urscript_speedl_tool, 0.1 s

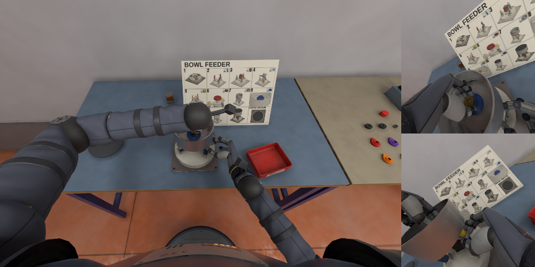R 38 574 346, -83 31 46, 48 0 88, 14, tips 15 32 124, 24 60 125, 6 61 125, -10 44 54, -22 42 50. L -25 516 381, 1 100 0, 30 0 -95, 21, tips 17 -28 124, 25 -62 125, 6 -65 125, -10 -43 56, -22 -42 51. Base. Head 0 55. Camera 680, 0 82 57, 100 0 0

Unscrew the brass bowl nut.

speedl(in_tool([0.000, 0.000, 0.000, 0.00, 0.00, 0.00]), a=5) # right
rq_move(255) # right
set_thumb([0.000, 0.000, 0.000]) # right
set_index([0.000, 0.000, 0.000]) # right
set_middle([0.000, 0.000, 0.000]) # right
set_ring([0.000, 0.000, 0.000]) # right
set_little([-0.003, -0.002, 0.015]) # right
speedl(in_tool([0.002, 0.001, -0.005, 0.04, -0.02, 1.17]), a=5) # left
rq_move(190) # left
set_thumb([-0.004, 0.019, 0.003]) # left
set_index([0.003, -0.022, 0.006]) # left
set_middle([0.003, -0.015, 0.002]) # left
set_ring([0.000, 0.000, 0.000]) # left
set_little([0.000, 0.000, 0.000]) # left
set_base([0.000, 0.000, 0.00])
set_head([0.00, 0.00])
